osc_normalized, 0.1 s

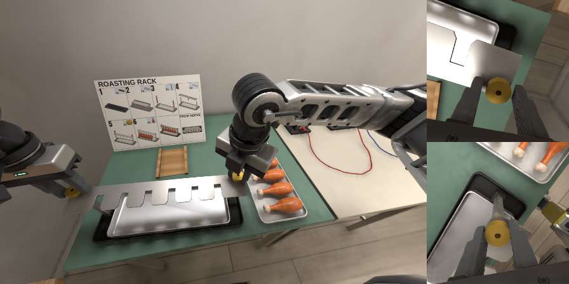R 303 -80 185, 0 0 -100, -66 -75 0, 27. L 291 308 188, 0 0 -100, -15 99 0, 37. Base. Head -4 46. Camera 120 -6 500, 69 -5 -72, -7 -100 0

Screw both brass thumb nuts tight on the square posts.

[0.000, 0.000, 0.000, 0.003, 0.013, -0.293, 0.25, -0.002, -0.002, 0.000, 0.002, 0.004, 0.356, 0.33, 0.000, 0.000, 0.000, 0.000, 0.000]
